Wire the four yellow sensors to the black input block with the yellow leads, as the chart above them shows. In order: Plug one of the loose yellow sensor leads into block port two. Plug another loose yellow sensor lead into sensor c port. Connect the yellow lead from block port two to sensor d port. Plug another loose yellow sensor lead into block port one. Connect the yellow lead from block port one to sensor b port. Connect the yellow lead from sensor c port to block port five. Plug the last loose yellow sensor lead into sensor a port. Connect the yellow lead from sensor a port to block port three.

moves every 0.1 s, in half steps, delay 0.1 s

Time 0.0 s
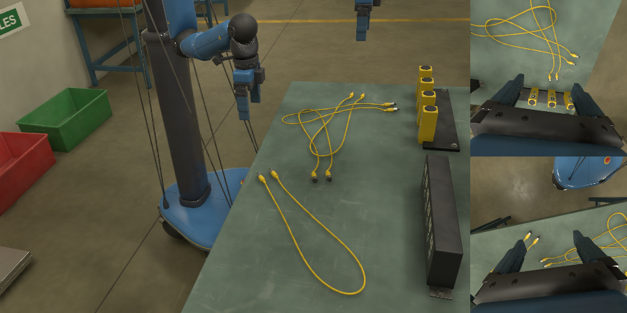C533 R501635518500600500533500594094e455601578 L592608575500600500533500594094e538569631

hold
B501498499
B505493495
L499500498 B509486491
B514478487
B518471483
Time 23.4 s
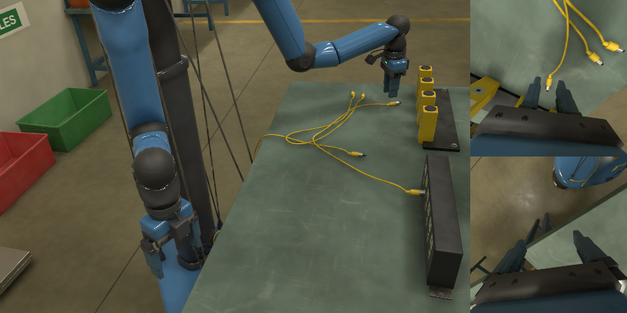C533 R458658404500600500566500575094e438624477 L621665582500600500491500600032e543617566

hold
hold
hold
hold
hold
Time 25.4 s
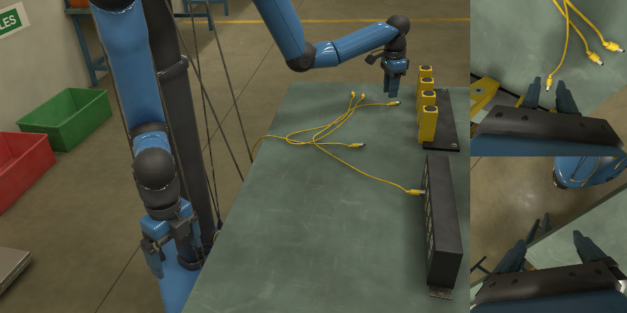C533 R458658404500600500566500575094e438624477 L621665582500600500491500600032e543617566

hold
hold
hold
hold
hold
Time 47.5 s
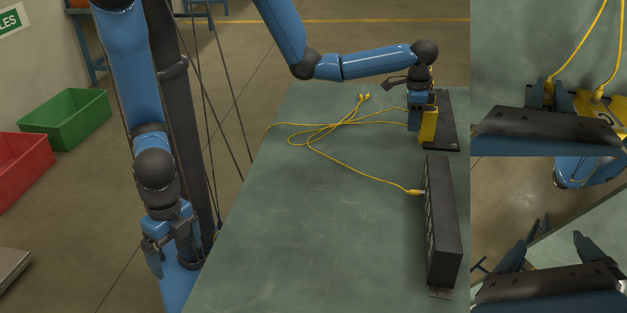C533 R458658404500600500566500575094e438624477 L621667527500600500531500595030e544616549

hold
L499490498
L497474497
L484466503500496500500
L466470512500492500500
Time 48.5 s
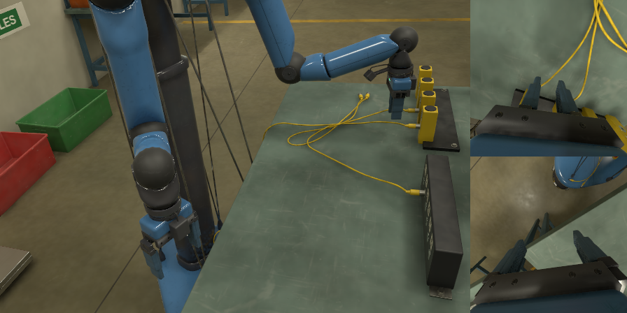C533 R458658404500600500566500575094e438624477 L609660541500600500500500600032e531621555

L485498602501434502500
L486498599501432502500
L486498597500430500500
L486498597502432499500
L486500599502434499500
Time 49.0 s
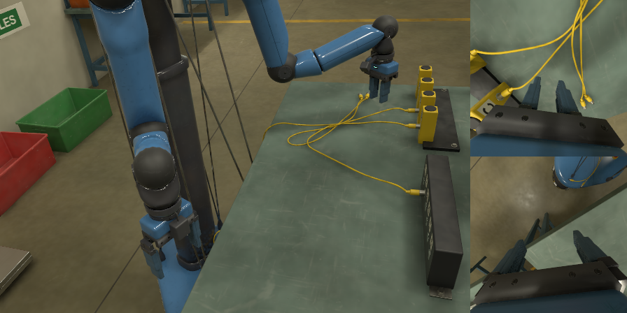C533 R458658404500600500566500575094e438624477 L605660567500600499444501583032e528622560

L486502603500436500500
L486504603501440502500
L490510593503452501500
L494518578502464499500
L497522554500478500500
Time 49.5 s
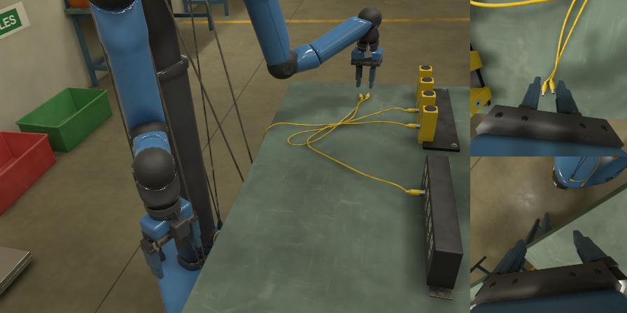C533 R458658404500600500566500575094e438624477 L601661594500600499408500539032e529621566

L497524528502490499500
L498518510
hold
hold
hold
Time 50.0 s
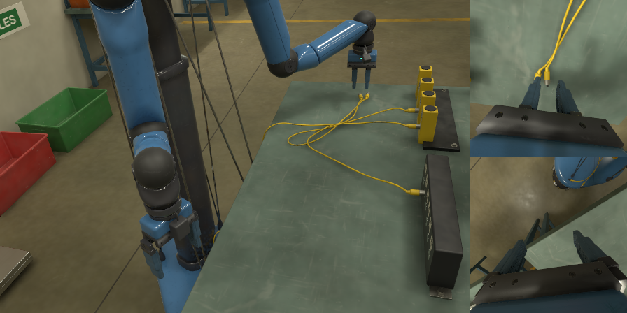C533 R458658404500600500566500575094e438624477 L601666602500600500404500528032e529621568

hold
L498504492500506500500
L496510482500514500500
L492518473500528500500
L487524468500538500500
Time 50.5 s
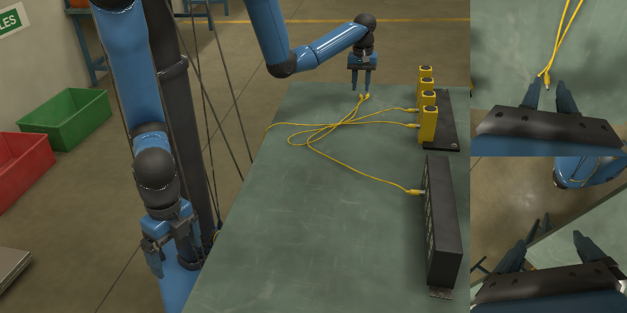C533 R458658404500600500566500575094e438624477 L600668599501600500407501536032e528621567

L490532474500536500500
L494538483500526500500
L496534491498514501500
L499522498
L496510506500500500500
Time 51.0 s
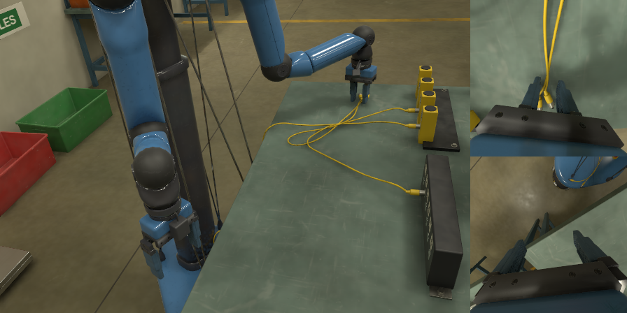C533 R458658404500600500566500575094e438624477 L598676594500600499418500558032e524622565

L489502510
L485500509
L485496509
L492484506
L500472504500494500500
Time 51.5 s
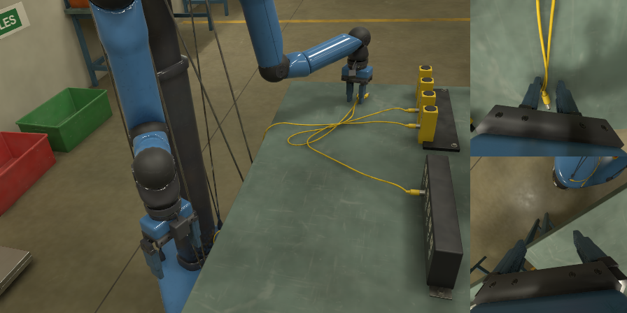C533 R458658404500600500566500575094e438624477 L595676596500600500418500557032e522623564

L506466508500470500500
L508464512501446502500
L510470517500440500500
L509478520500446500500
L508484516500462500500
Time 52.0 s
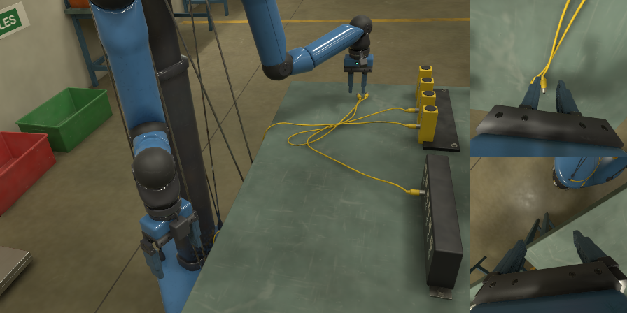C533 R458658404500600500566500575094e438624477 L597668600500600500402500522032e525622566

L505490511500478500500
L503494505500490500500
hold
hold
L500500500
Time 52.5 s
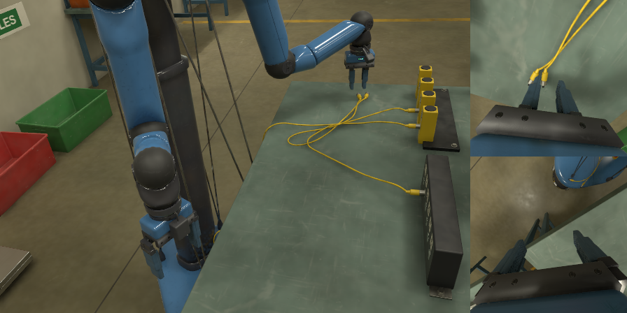C533 R458658404500600500566500575094e438624477 L598666602500600500400500507032e527622567

hold
hold
hold
hold
L499504494500510500500
L498510486500522500500
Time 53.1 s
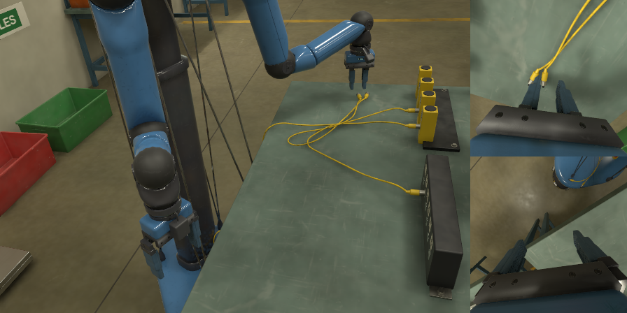C533 R458658404500600500566500575094e438624477 L598666602500600500400500507032e527622567

L496516478500540500500
L496520473500556500500
L495528476500556500500
L497534484500546500500
L498532492500526500500
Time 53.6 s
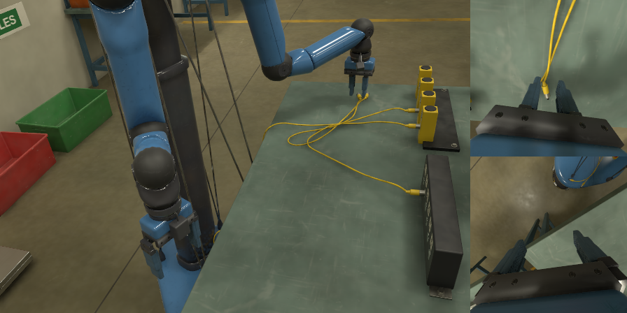C533 R458658404500600500566500575094e438624477 L597671596500600500411500546032e524622565

L497526499
L491514504
L486504509
L486500509
L488498508
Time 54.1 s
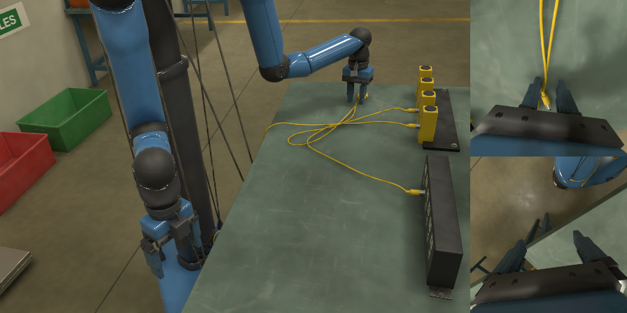C533 R458658404500600500566500575094e438624477 L595677596500600500417500555032e521623564

L492484506500498500500
L498470505500492500500
L504464509500468500500
L509464514500444500500
L508470518500438500500
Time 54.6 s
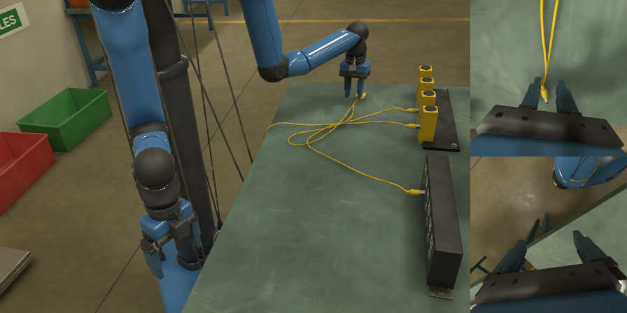C533 R458658404500600500566500575094e438624477 L594672598500600500411500546032e522623564

L507478519500444500500
L508484516500460500500
L506488513500476500500
L503494507500488500500
hold
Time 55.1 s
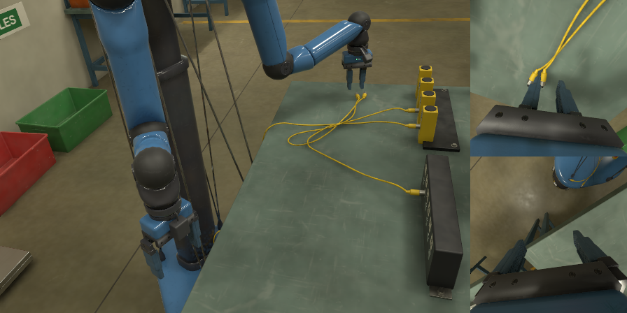C533 R458658404500600500566500575094e438624477 L596666603500600500400500501032e526622567

L500500500
hold
L501502502
L503508512
L506518523500498500500
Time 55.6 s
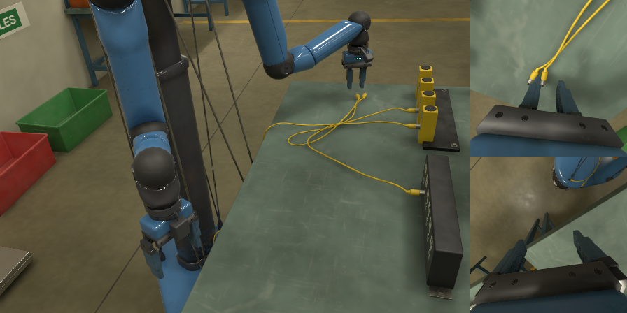C533 R458658404500600500566500575094e438624477 L597666604500600500400500501032e526622568

L506534528500496500500
L506546526500496500500
L503542516
L501528502
L499514494
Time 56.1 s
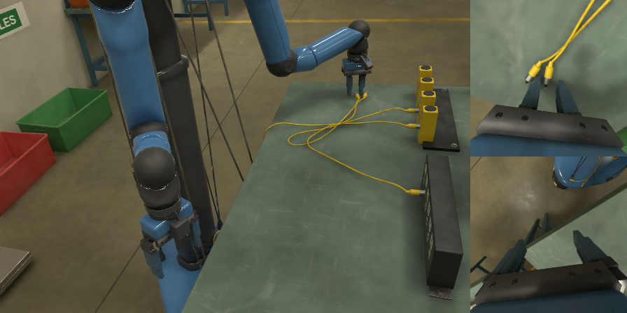C533 R458658404500600500566500575094e438624477 L598676609500600500400500498032e528621570

L499504487
L501500482500500500500
L501500479
L501500482
L500500485
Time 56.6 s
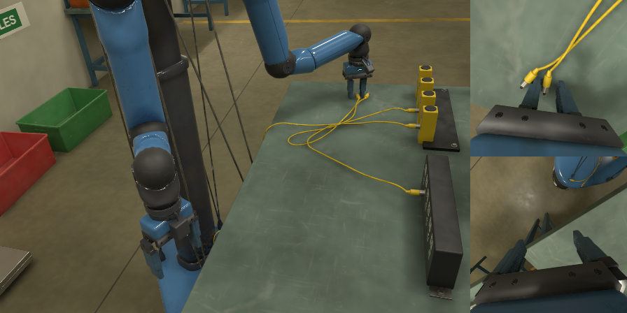C533 R458658404500600500566500575094e438624477 L598677605500600500400500498032e527621568

L500500491
L501500497
hold
hold
hold
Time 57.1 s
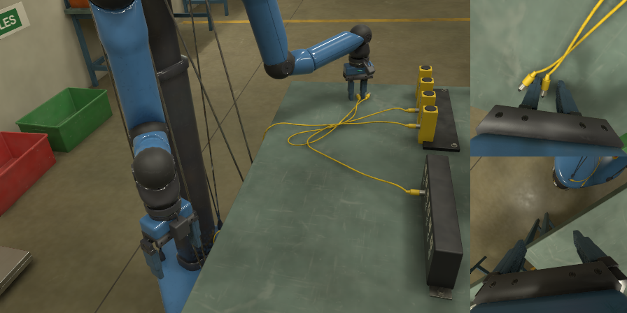C533 R458658404500600500566500575094e438624477 L598677603500600500400500498032e526622567

hold
hold
hold
hold
hold
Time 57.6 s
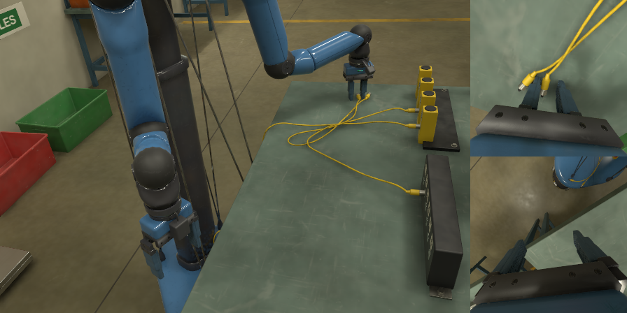C533 R458658404500600500566500575094e438624477 L598677603500600500400500498032e526622567

L500500500500500500468
hold
hold
hold
hold
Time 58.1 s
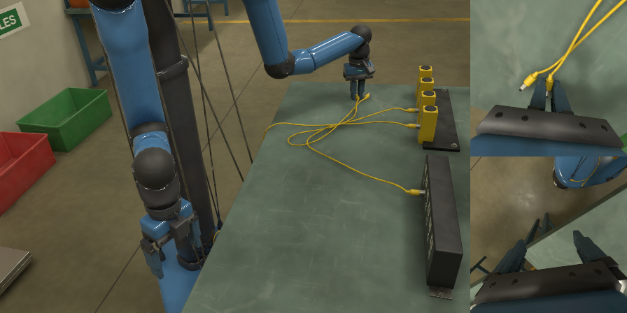C533 R458658404500600500566500575094e438624477 L598677603500600500400500498014e526622567

hold
L500494500
L500480500
L499462498500502500500
L499440487500506500500
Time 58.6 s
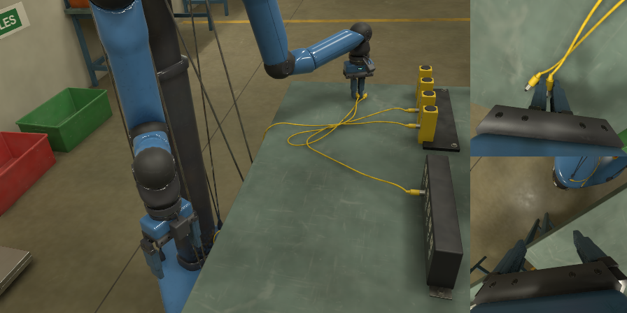C533 R458658404500600500566500575094e438624477 L598673603500600500400500499014e526622567

L497428470500514500500
L492442444501520502500
L488464417499526503500
L489482395498532501500
L490494383498538501500
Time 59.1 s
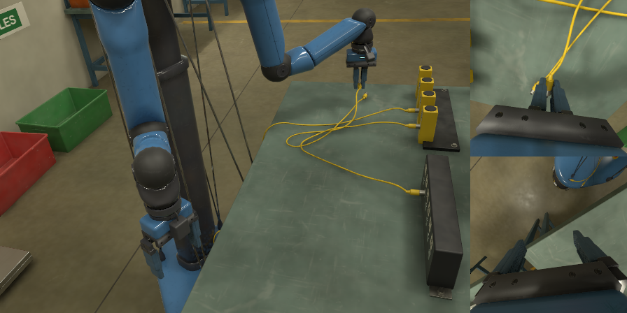C533 R458658404500600500566500575094e438624477 L596660585500600500402500520014e522623562

L487502382498544501500
L484506386498546501500
L485504388498546501500
L484502389498548501500
L484500386498550501500
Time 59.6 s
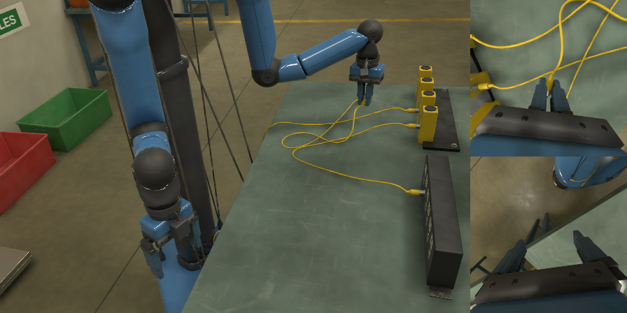C533 R458658404500600500566500575094e438624477 L592660553500600501420499560014e515624558

L484500384498550501500
L484500386498552501500
L485500388498552501500
L487500387498552501500
L487502387497550499500
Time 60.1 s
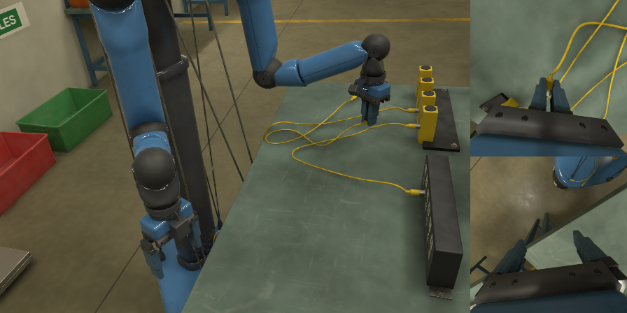C533 R458658404500600500566500575094e438624477 L588660525500600501453499588014e517623555

L486502385498548501500
L487500382498548501500
L488498384498548501500
L489500386498546501500
L490500383498542501500
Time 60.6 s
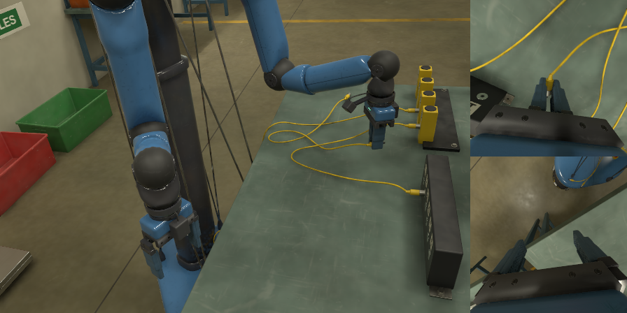C533 R458658404500600500566500575094e438624477 L584660493500600501498499600014e525621545

L494502384498536501500
L508512393497532499500
L523522412499526498500
L540528439500516500500
L549526464498510501500
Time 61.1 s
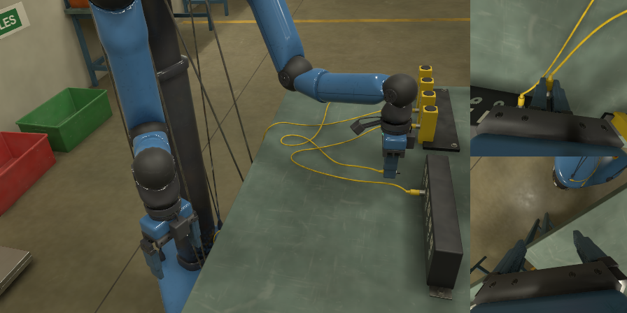C533 R458658404500600500566500575094e438624477 L587664465500600501527499596014e535614528

L543516482
L530504493
L514500498
hold
hold
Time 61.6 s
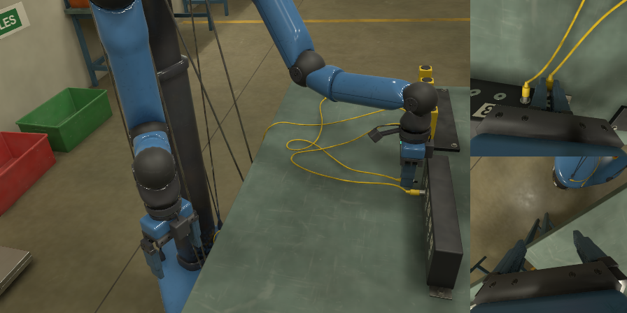C533 R458658404500600500566500575094e438624477 L595667462500600500530500595014e542609521

hold
hold
hold
hold
hold
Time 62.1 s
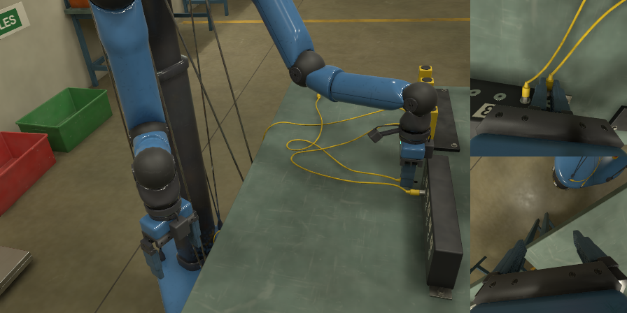C533 R458658404500600500566500575094e438624477 L595667462500600500530500595014e542609522

L509500505
L516500510
L517500508
L514500502
L513500499
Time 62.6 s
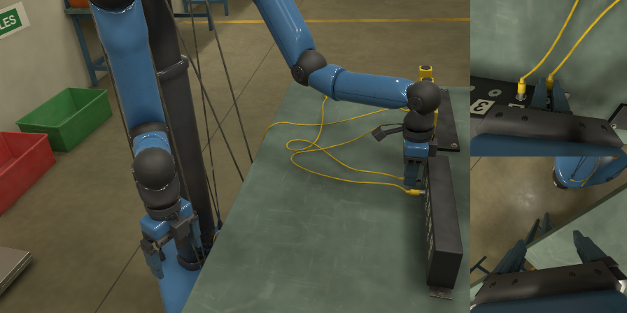C533 R458658404500600500566500575094e438624477 L598667463499600500530500595013e543609522

L512498497
L507500501
L505502506
L502504504
L502506499
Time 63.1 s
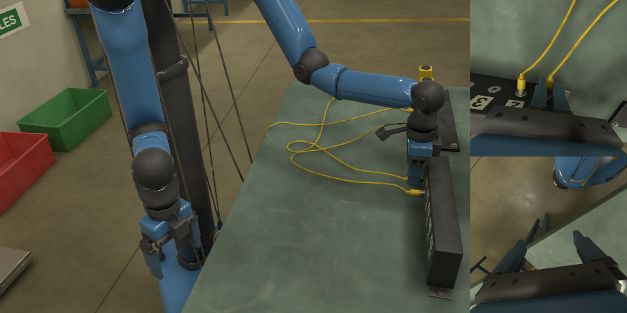C533 R458658404500600500566500575094e438624477 L599667463500600500531501595013e545608521

L500502496
L498498496
L500496500
L502494504
L504498505
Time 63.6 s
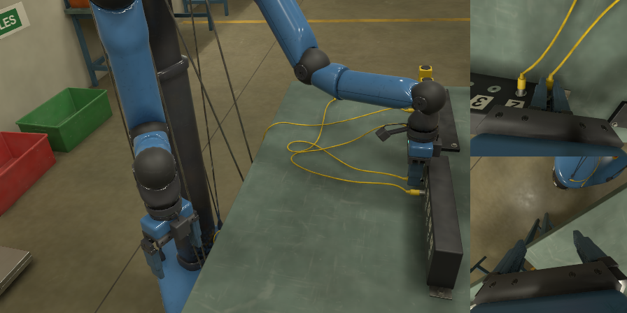C533 R458658404500600500566500575094e438624477 L599667462499600500530500595013e545607521

L509500500
L516500497
L522500494
L523500494
hold
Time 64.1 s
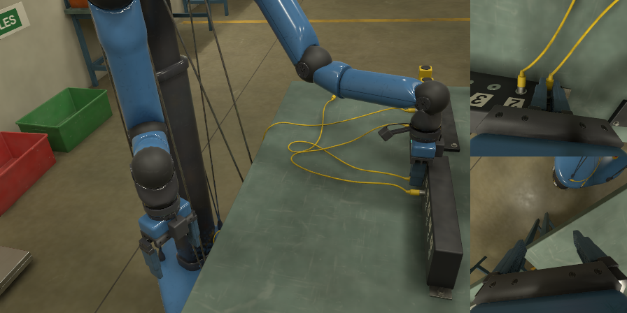C533 R457658404500600500566500575094e438624477 L601667462498600500531500595013e547605519

L504500500
L496500502
L495500503
hold
hold
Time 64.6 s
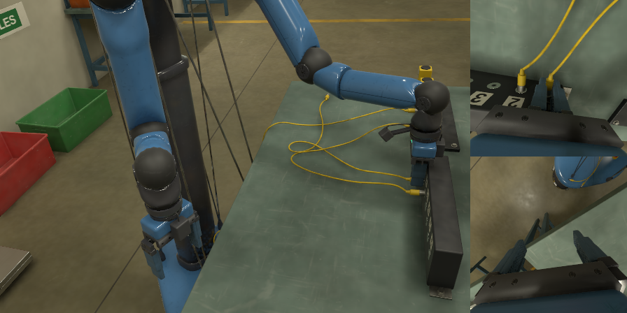C533 R458658404500600500566500575094e438624477 L601667462500600500530500595013e546607520

hold
L495498503
hold
hold
hold
